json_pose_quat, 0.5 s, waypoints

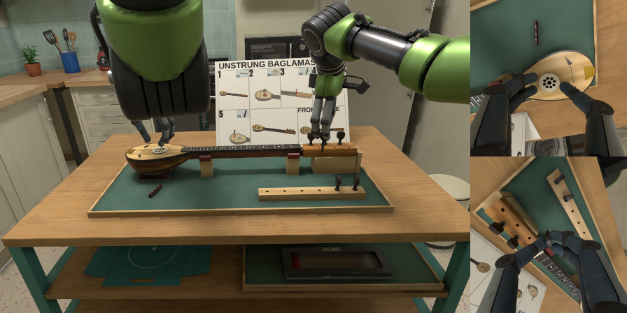R 563 -8 1023, -6 5 -100, -87 48 8, 3, tips 0 -10 144, 12 10 146, -12 10 146. L 599 411 1005, 0 0 -100, 35 94 0, 34, tips 0 26 145, 12 -25 146, -12 -25 147. Base. Camera -102 162 1289, 90 6 -44, 4 -100 -5
{"right": {"position": [0.563, -0.008, 1.023], "rotation": [0.013, 0.509, -0.860, -0.037], "gripper": 0.003, "thumb": [0.000, -0.010, 0.144], "index": [0.012, 0.010, 0.146], "middle": [-0.012, 0.010, 0.146]}, "left": {"position": [0.599, 0.411, 1.005], "rotation": [0.001, -0.180, -0.984, 0.001], "gripper": 0.034, "thumb": [0.000, 0.026, 0.145], "index": [0.012, -0.025, 0.146], "middle": [-0.012, -0.025, 0.147]}, "base": [0.000, 0.000, 0.000]}

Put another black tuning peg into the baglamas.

{"right": {"position": [0.591, -0.011, 1.021], "rotation": [0.016, 0.613, -0.789, -0.034], "gripper": 0.000, "thumb": [0.000, -0.007, 0.143], "index": [0.012, 0.006, 0.144], "middle": [-0.012, 0.006, 0.144]}, "left": {"position": [0.598, 0.410, 1.005], "rotation": [0.001, -0.181, -0.983, 0.000]}}
